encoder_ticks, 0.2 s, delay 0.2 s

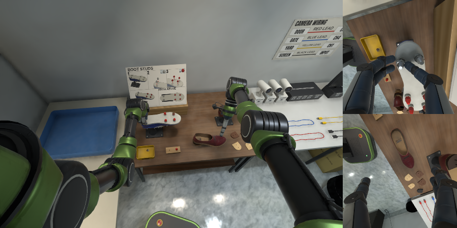R joints -9 61 14 6 -115 10, 673 -115 1065, 0 0 -100, 100 0 0, 126, tips 0 -75 146, 12 74 147, -12 74 147. L joints 15 18 75 9 -55 166, 626 353 966, -3 0 -100, 100 6 -3, 19, tips 0 18 146, 12 -18 147, -12 -18 147. Torso joints 820. Base. Camera 108 22 1817, 58 17 -80, 28 -96 0
1945,2743,2209,2120,742,2158,126,0,-75,146,12,74,147,-12,74,147,2217,2251,2897,2146,1427,3939,19,0,18,146,12,-18,147,-12,-18,147,820,0,0,2048

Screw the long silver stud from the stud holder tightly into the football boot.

1945,2748,2199,2120,747,2157,126,0,-75,146,12,74,147,-12,74,147,2216,2250,2894,2138,1431,3950,10,0,17,146,12,-10,147,-12,-10,147,820,0,0,2048
